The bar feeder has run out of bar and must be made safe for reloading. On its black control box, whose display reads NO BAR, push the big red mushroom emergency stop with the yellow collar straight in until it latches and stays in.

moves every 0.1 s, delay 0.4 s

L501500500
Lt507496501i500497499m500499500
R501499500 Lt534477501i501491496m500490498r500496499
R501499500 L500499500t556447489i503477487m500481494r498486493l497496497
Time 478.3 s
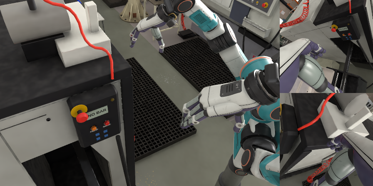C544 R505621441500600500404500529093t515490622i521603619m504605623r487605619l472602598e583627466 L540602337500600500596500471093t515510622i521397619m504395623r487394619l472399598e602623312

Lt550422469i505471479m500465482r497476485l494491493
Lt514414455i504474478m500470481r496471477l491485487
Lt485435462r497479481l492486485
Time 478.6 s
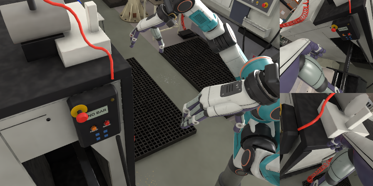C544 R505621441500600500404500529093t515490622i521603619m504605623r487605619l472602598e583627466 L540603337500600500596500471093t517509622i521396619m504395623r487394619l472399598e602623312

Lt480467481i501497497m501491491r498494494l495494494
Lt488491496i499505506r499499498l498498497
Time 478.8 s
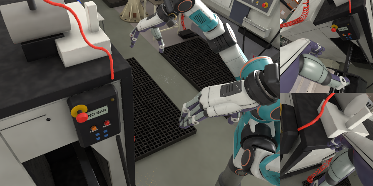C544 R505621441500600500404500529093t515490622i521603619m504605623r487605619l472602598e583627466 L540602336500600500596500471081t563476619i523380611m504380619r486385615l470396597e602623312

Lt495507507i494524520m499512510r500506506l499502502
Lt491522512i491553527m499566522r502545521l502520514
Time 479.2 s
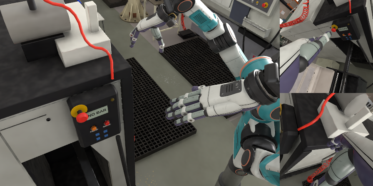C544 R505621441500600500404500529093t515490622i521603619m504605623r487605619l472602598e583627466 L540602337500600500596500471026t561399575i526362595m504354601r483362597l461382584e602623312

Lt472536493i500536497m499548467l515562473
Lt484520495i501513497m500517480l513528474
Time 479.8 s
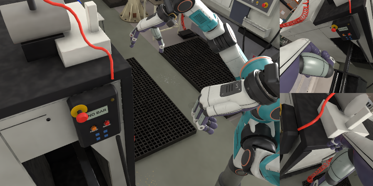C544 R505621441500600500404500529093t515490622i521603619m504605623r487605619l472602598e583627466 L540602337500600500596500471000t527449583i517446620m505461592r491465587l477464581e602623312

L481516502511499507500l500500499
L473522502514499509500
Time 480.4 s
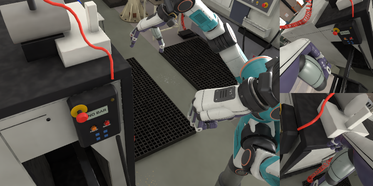C544 R506621441500600500404500529093t515490622i521603619m504605623r487605619l472602598e583627466 L535606338494599509596509472000t522455580i518450619m506463587r491468578l480468571e601628306

L470525506515499510500
L469525506516499510500
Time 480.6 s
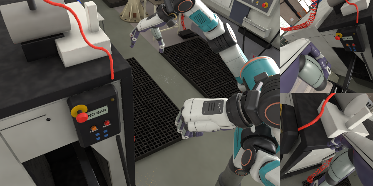C544 R505621440500600500404500529093t515490622i521603619m504605623r487605619l472602598e583627466 L528612339486597520595519475000t521455580i518450619m506463587r491468578l481468571e600635299

L469525507516499510500
L469525508516499511500
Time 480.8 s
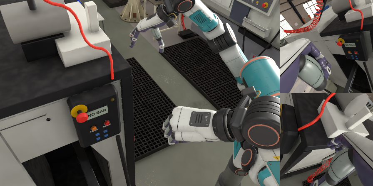C544 R505621441500600500404500529093t515490622i521603619m504605623r487605619l472602598e583627466 L520617341479593531593529478000t521455580i518450619m506463587r491468578l481468571e598644293

L469525509515499511500
L469524510515499510500
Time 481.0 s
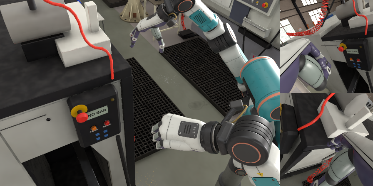C544 R506621441500600500404500529093t515490622i521603619m504605623r487605619l472602598e583627466 L513622342471586541591538483000t521455580i518450619m506463587r491468578l481468571e594652288

L469524511515498510500
L469524511516498510500
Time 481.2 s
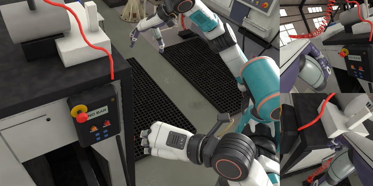C544 R505621441500600500404500529093t515490622i521603619m504605623r487605619l472602598e583627466 L506628344465578551588547489000t522455580i518450619m506463587r491468578l481468571e590662284

L469524512516499510500
L468523513515499510500
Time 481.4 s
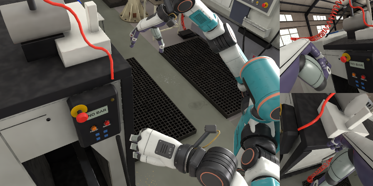C544 R505621441500600500404500529093t515490622i521603619m504605623r487605619l472602598e583627466 L499633346458568560583555495000t521455580i518450619m506463587r491468578l481468571e585673282

L468522514515498511500e491518504
L470522515516498511500e477536514
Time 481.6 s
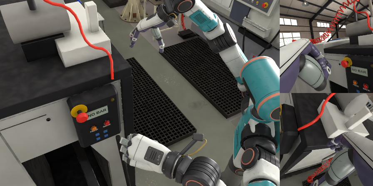C544 R505621441500600500404500529093t515490622i521603619m504605623r487605619l472602598e583627466 L491638349452558566579561503000t521455580i518450619m506463587r491468578l481468571e580683282

L471521519516499511500
L469519523515499510500
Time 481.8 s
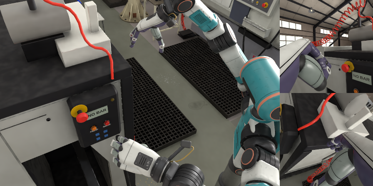C544 R505621441500600500404500529093t515490622i521603619m504605623r487605619l472602598e583627466 L482644353447542573573567514000t521455580i518450619m506463587r491468578l481468571e575695283

L471516524514499509500
L478511524512499509500
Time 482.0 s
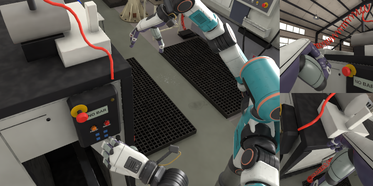C544 R505621441500600500404500529093t515490622i521603619m504605623r487605619l472602598e583627466 L476648355444533576568570520000t521455580i518450619m506463587r491468578l481468571e574696283

L486505520509499507500
R502499499 L490502515506499504500
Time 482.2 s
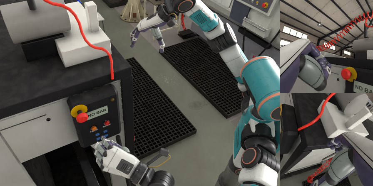C544 R506621440500600500404500529093t515490622i521603619m504605623r487605619l472602598e582627466 L470652359441518579562573529000t521455580i518450619m506463587r491468578l481468571e566710289

R499500498 L493502508503499501500
L496501502
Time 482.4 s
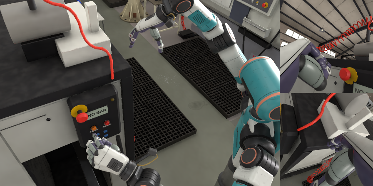C544 R504621441500600500404500529093t515490622i521603619m504605623r487605619l472602598e583627466 L462656365441506580557573537000t521455580i518450619m506463587r491468578l481468571e556725302

hold
hold
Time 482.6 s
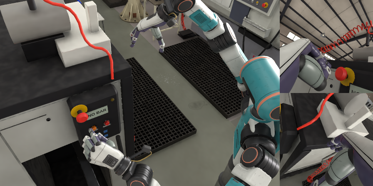C544 R506621441500600500404500529093t515490622i521603619m504605623r487605619l472602598e583627466 L459656370440497580553573543000t521455580i518450619m506463587r491468578l481468571e551733312

hold
L499501502
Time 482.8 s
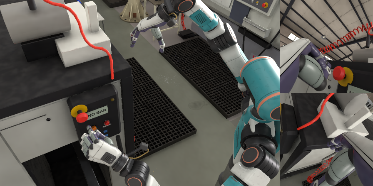C544 R505621441500600500404500529093t515490622i521603619m504605623r487605619l472602598e583627466 L457657372440494580552573545000t521455580i518450619m506463587r491468578l481468571e549736317

L497501504500500500500
R500500501 L493501510
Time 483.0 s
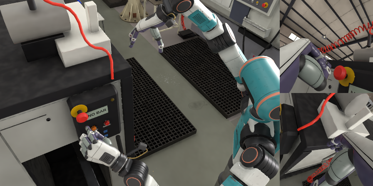C544 R505621441500600500404500529093t515490622i521603619m504605623r487605619l472602598e583627466 L457657372439494579552573545000t521455580i518450619m506463587r491468578l481468571e549736317

L489501517
L488501519
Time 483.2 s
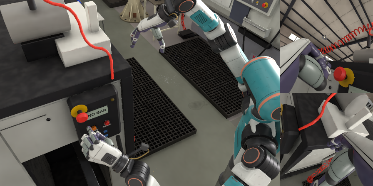C544 R506621440500600500404500529093t515490622i521603619m504605623r487605619l472602598e583627466 L458656371439494579551573545000t521455580i518450619m506463587r491468578l481468571e549736317

L489501518
L492500513
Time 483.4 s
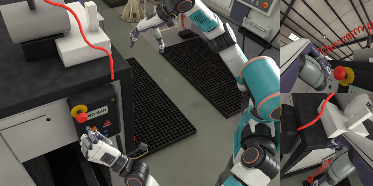C544 R505621441500600500404500529093t515490622i521603619m504605623r487605619l472602598e583627466 L457657372439494579552573545000t521455580i518450619m506463587r491468578l481468571e549736318

L496499509
L498499506
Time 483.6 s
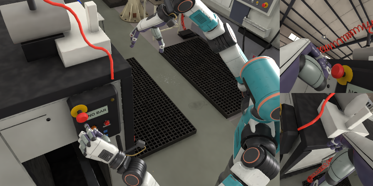C544 R506621441500600500404500529093t515490622i521603619m504605623r487605619l472602598e583627466 L454657376439494579552573545000t521455580i518450619m506463587r491468578l481468571e546736321

L498500507
hold
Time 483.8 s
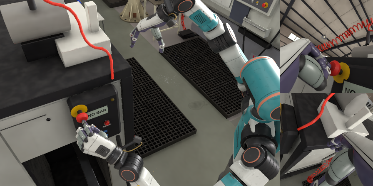C544 R505621441500600500404500529093t515490622i521603619m504605623r487605619l472602598e583627466 L452658380439494579551573545000t521455580i518450619m506463587r491468578l481468571e544737326

hold
L503501499
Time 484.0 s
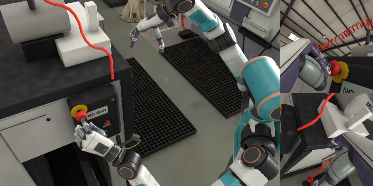C544 R506621440500600500404500529093t515490622i521603619m504605623r487605619l472602598e583627466 L451658381439494579551573545000t521455580i518451619m506463587r491468578l481468571e543737328

L508501489i500498501
L515499473
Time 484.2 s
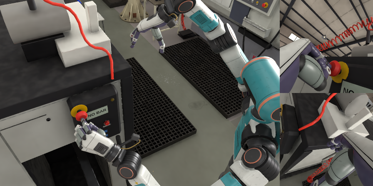C544 R506621440500600500404500529093t515490622i521603619m504605623r487605619l472602598e583627466 L451657381439493579551573546000t521455580i518452619m506463587r491468578l481468571e543737328

L522498460
L524499456
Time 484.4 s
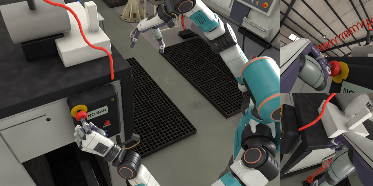C544 R506621440500600500404500529093t515490622i521603619m504605623r487605619l472602598e583627466 L451658381439494579551573545000t521455580i518451619m506463587r491468578l481468571e543737328

L522499461i500501500
L517499473
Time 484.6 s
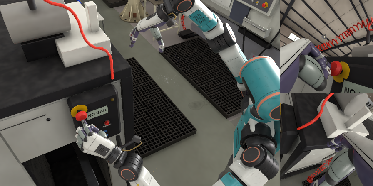C544 R505621442500600500404500529093t515490622i521603619m504605623r487605619l472602598e583627466 L452658378439494579552573545000t521455580i518450619m506463587r491468578l481468571e544737325

R500500503 L511499483
L505500491
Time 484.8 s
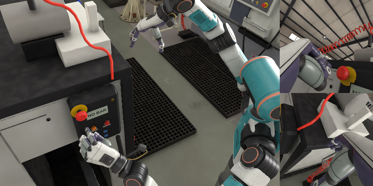C544 R505621441500600500404500529093t515490622i521603619m504605623r487605619l472602598e583627466 L458658369439494579551573545000t521455580i518450619m506463587r491468578l481468571e549736317

L502499496
hold
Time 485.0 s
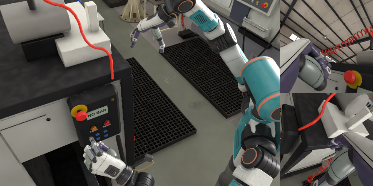C544 R506621440500600500404500529093t515490622i521603619m504605623r487605619l472602598e583627466 L462658360439494579551573545000t521455580i518450619m506463587r491468578l481468571e556735308

hold
R501499501
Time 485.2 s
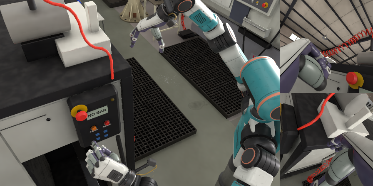C544 R505621441500600500404500529093t515490622i521603619m504605623r487605619l472602598e583627466 L464658357439494579552573545000t521455580i518450619m506463587r491468578l481468571e560733304

hold
R501500499 Lt499500502i499497501
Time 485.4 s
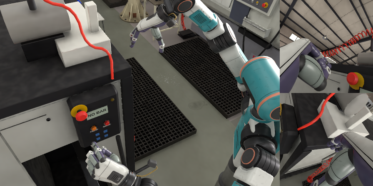C544 R505621441500600500404500529093t515490622i521603619m504605623r487605619l472602598e583627466 L464658357439494579552573545000t521455580i518450619m506463587r491468578l481468571e560733303

R501500499 Lt498503515i499484504m500496507r500499503l500500501
Lt496521535i500470504m498476528r499493523l499496513
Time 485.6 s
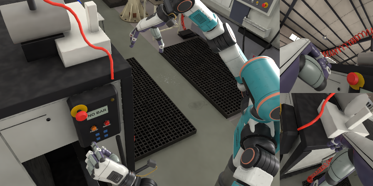C544 R505621441500600500404500529093t515490622i521603619m504605623r487605619l472602598e582627466 L464658357439494579551573545000t521455580i518450619m506463587r491468578l481468571e560733303

Lt495542538i501455499m498456534r497464541l494477531
L500500502t495551525i504466497m498445525r496436536l491448531
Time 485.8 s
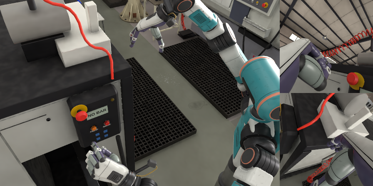C544 R505621441500600500404500529093t515490622i521603619m504605623r487605619l472602598e582627466 L464658357439494579551573545000t521455580i518450619m506463587r491468578l481468571e560733303

R500500502 L499500502i504479497m500459510r497438517l492442515
Li503490497m500477501r500461501l497458499
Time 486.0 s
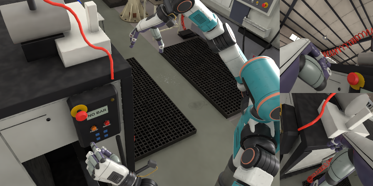C544 R505621440500600500404500529093t515490622i521603619m504605623r487605619l472602598e582627466 L464658356439494579551573545000t521456589i517440622m506461592r491468581l481468571e561733303

Lm500487499r501485497l501480494
Lr501495498l501490496
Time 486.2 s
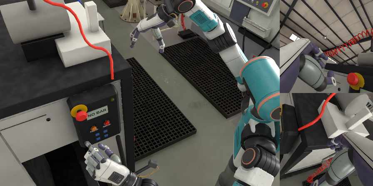C544 R505621440500600500404500529093t515490622i521603619m504605623r487605619l472602598e582627466 L464658357439494579551573545063t516492622i518406622m504422622r488435619l474445602e561733303

R501499499 Lr500498499
hold
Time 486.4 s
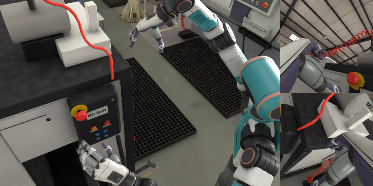C544 R505621441500600500404500529093t515490622i521603619m504605623r487605619l472602598e582627466 L464658357439494579552573545090t515507622i521400620m504404624r487404622l471413605e560733303

L499500500
hold
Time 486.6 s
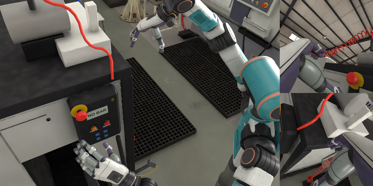C544 R506621441500600500404500529093t515490622i521603619m504605623r487605619l472602598e583627466 L465658357440494579552573545093t515509622i521396619m504396623r488395620l472402600e560733303

hold
hold
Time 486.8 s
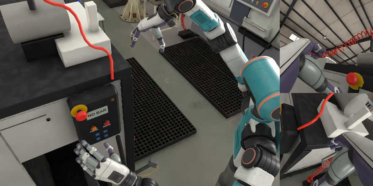C544 R506621441500600500404500529093t515490622i521603619m504605623r487605619l472602598e583627466 L464658357439494579551573545093t515510622i521396619m504395623r488395620l472399599e560733303

hold
hold
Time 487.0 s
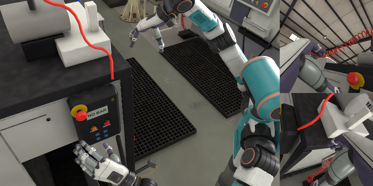C544 R505621441500600500404500529093t515490622i521603619m504605623r487605619l472602598e583627466 L464658357439494579552573545093t515510622i521396619m504395623r487395620l472399599e560733303

hold
hold
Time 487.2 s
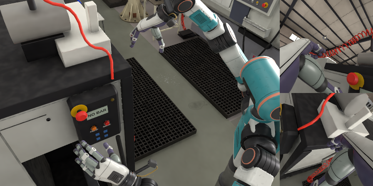C544 R506621441500600500404500529093t515490622i521603619m504605623r487605619l472602598e583627466 L464658357439494579551573545093t515510622i521396619m504395623r487395620l472399599e560733303

R501499500
hold
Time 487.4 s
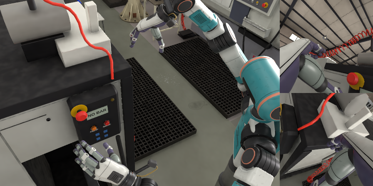C544 R505621441500600500404500529093t515490622i521603619m504605623r487605619l472602598e583627466 L464658357439494579551573545093t515510622i521396619m504395623r487395620l472399599e560733303

hold
R501500500
